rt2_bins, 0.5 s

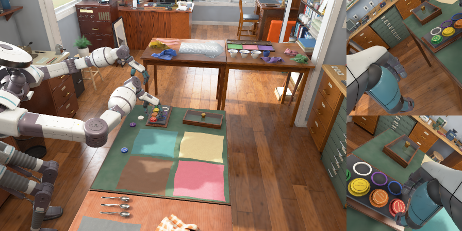R 876 76 870, 0 0 -100, 95 -32 0, 48, tips 21 24 153, 30 92 155, 6 93 154. L 820 470 925, 0 1 -100, -94 33 0, 54, tips 22 -21 154, 30 -95 155, 6 -96 154. Base. Camera 741 -1430 1849, 15 82 -55, 98 -18 0

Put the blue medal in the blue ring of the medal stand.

0 124 122 133 128 128 128 151 128 128 128 128 128 128 128 128 128 128 128 128 128 128 128 138 128 128 128 128 128 128 128 128 128 128 128 128
